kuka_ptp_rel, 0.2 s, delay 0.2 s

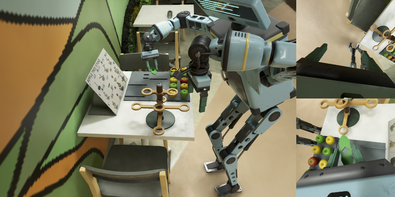R joints 99 73 -88 94 -53 68 -83, 463 -335 914, -4 67 -74, 100 5 0, 41. L joints 4 132 33 102 129 -88 31, 435 349 1177, 0 0 -100, 0 -100 0, 110. Torso joints 432. Base. Camera 726 1023 1749, -12 -78 -61, -98 20 -5

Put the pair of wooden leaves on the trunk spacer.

R: PTP_REL {A1 1.86, A2 -4.23, A3 1.77, A4 3.23, A5 -0.69, A6 1.04, A7 4.71}
R: GRIP(30.8)
L: PTP_REL {A1 0.05, A2 -0.02, A3 0.00, A4 0.05, A5 0.00, A6 -0.01, A7 0.03}
